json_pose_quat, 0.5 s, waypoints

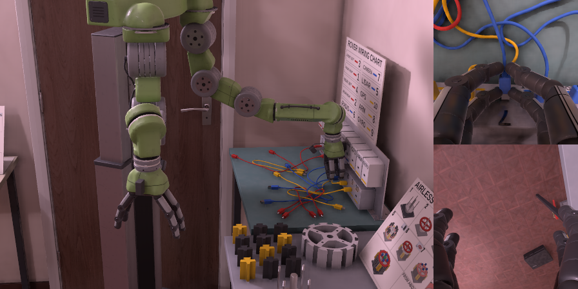R 296 -618 265, 0 0 -100, 100 7 0, 126, tips 18 -74 147, 18 74 147, -18 74 147, -18 -74 147. L 594 300 51, 10 6 -99, -45 89 1, 0, tips 18 6 147, 18 -10 147, -18 -11 147, -18 11 147. Base. Camera 847 -1629 918, -33 87 -37, 93 36 1
{"right": {"position": [0.296, -0.618, 0.265], "rotation": [0.001, -0.682, -0.732, 0.000], "gripper": 0.126, "thumb": [0.018, -0.074, 0.147], "index": [0.018, 0.074, 0.147], "middle": [-0.018, 0.074, 0.147], "ring": [-0.018, -0.074, 0.147]}, "left": {"position": [0.594, 0.300, 0.051], "rotation": [0.057, -0.230, 0.971, 0.018], "gripper": 0.000, "thumb": [0.018, 0.006, 0.147], "index": [0.018, -0.010, 0.147], "middle": [-0.018, -0.011, 0.147], "ring": [-0.018, 0.011, 0.147]}, "base": [0.000, 0.000, 0.000]}

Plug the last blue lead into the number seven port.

{"right": {"position": [0.297, -0.618, 0.265]}, "left": {"position": [0.591, 0.298, 0.051], "thumb": [0.018, -0.003, 0.143], "index": [0.018, 0.005, 0.141], "middle": [-0.018, 0.002, 0.142], "ring": [-0.018, -0.002, 0.142]}}
